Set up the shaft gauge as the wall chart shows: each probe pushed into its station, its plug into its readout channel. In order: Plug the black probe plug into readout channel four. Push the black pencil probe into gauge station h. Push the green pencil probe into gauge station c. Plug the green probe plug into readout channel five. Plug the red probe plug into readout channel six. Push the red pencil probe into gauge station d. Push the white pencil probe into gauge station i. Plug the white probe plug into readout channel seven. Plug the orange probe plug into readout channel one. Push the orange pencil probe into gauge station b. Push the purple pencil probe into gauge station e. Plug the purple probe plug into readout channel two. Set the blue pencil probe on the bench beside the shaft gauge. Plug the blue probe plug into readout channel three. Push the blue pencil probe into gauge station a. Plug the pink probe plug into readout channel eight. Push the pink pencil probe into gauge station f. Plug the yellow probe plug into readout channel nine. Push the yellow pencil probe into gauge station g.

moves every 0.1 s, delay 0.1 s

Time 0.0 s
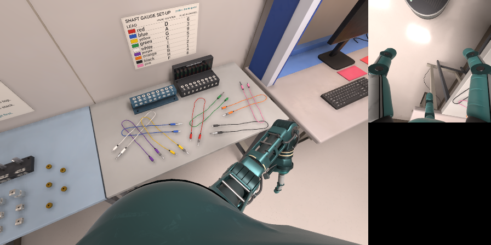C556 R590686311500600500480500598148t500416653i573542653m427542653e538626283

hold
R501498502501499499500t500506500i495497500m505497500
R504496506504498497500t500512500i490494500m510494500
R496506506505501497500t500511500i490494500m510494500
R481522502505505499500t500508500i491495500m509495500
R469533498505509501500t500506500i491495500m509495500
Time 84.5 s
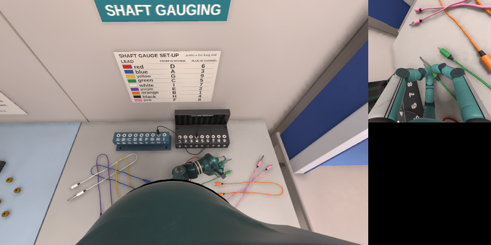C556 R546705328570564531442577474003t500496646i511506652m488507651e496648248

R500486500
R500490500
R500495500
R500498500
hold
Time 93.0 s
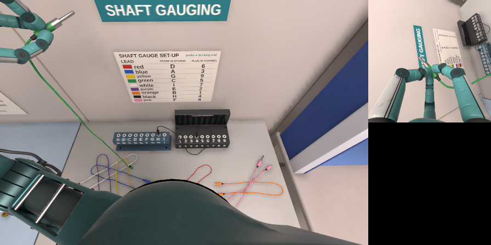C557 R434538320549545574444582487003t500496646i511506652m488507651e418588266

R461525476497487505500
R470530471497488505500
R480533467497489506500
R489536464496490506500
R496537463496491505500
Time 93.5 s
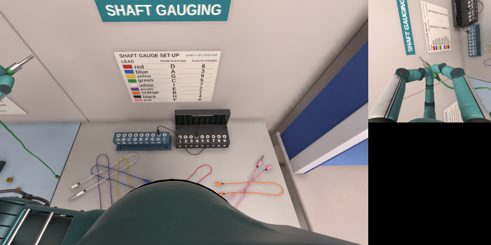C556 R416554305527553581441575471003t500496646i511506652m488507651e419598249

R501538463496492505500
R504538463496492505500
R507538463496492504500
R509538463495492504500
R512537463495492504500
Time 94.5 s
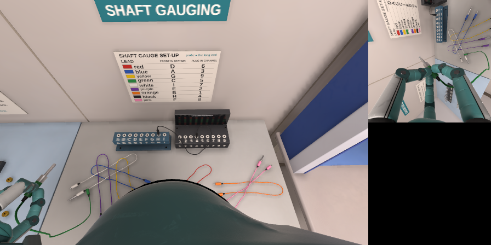C556 R424593267492565575444560442003t500496646i511506652m488507651e444627222

R505512490498497501500
R503507494499498501500
R501503497499499500500
hold
hold
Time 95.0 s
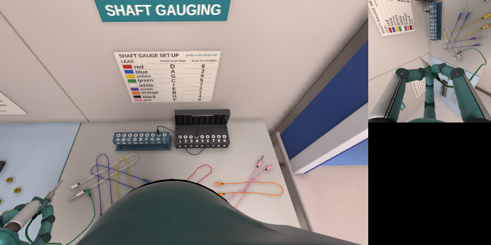C556 R426598262488567573446557438003t500496646i511506652m488507651e448629221

hold
hold
hold
hold
hold
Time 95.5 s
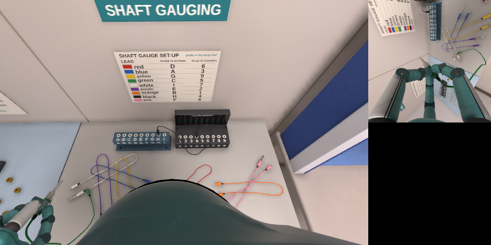C556 R426598262488567573446557438003t500496646i511506652m488507651e448629221

hold
hold
R498505508499501501500
R496512518498501502500
R495519529497501503500
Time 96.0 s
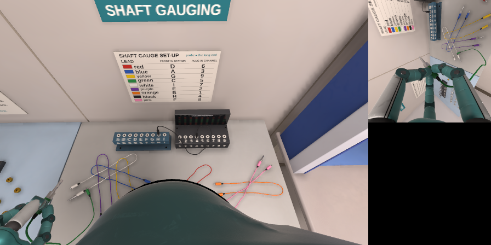C556 R425600265488568572445556438003t500496646i511506652m488507651e448631224

R494523537496502503500
R495525542495503503500
R497527545494503504500
R499528546494502505500
R500528546494502506500
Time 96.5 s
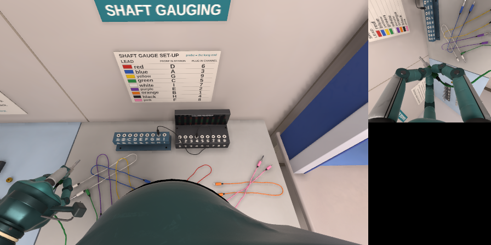C557 R422613286487573567439547436003t500496646i511506652m488507651e453637241

R500528545494503507500
R501529545493504507500
R501531544491505509500
R501533544490506510500
R502532542489507511500
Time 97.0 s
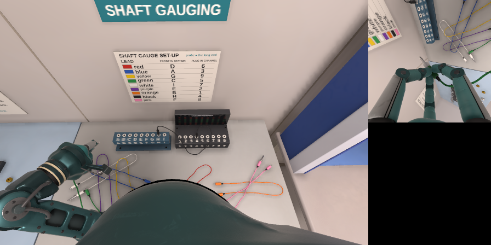C556 R422630310481580556429528436003t500496646i511506652m488507651e461640256

R503531540489508512500
R503529537489508512500
R503527534488508512500
R503525532488509512500
R503523531488509511500
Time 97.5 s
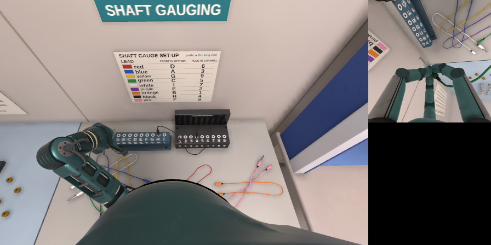C556 R423646330471586541417498445003t500496646i511506652m488507651e466639268

R502521529488509511500
R503520527487509511500
R503519525487509511500
R504518523487509510500
R505517521487509510500
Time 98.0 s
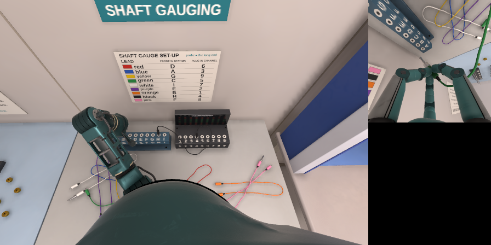C557 R424658345459587526412469464003t500496646i511506652m488507651e469635280

R505515520488509510500
R506514519488509510500
R507513517488509510500
R508512516488510510500
R509512515488510509500
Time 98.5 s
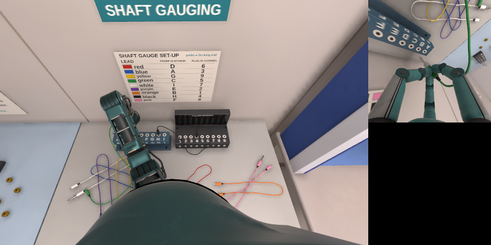C557 R427666355446583514416447489003t500496646i511506652m488507651e473630290

R508512513489509509500
R507513510491508508500
R505516507494506505500
R504517504496504503500
R502514502
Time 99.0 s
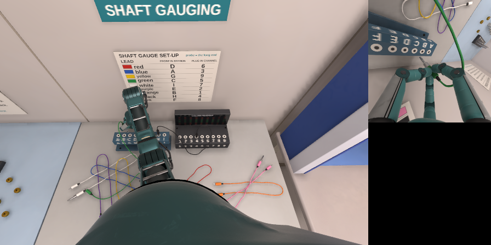C557 R430674360437577509424436511003t500496646i511506652m488507651e477627296

R500509500
R500505500500500500500
hold
hold
hold
